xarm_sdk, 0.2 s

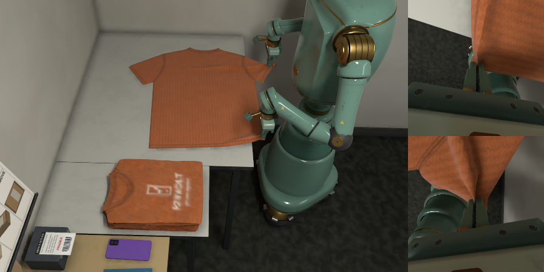R 201 -242 36, 0 0 -100, 1 -100 0, 3. L 298 221 31, 0 -1 -100, 1 -100 1, 3. Base. Camera 617 1281 1255, -4 -65 -76, -100 4 2
right.set_servo_cartesian([200.5, -242.2, 36.5, -179.9, 0.1, 0.6])
right.set_gripper_position(26)
left.set_servo_cartesian([297.6, 221.1, 31.2, 179.6, 0.1, 0.5])
left.set_gripper_position(25)
base.move(0.0, 0.0, 0.0)

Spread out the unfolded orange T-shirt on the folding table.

right.set_servo_cartesian([208.8, -242.7, 43.7, -179.9, -0.1, 0.4])
right.set_gripper_position(0)
left.set_servo_cartesian([299.2, 220.7, 34.9, 179.7, 0.1, 0.5])
left.set_gripper_position(8)
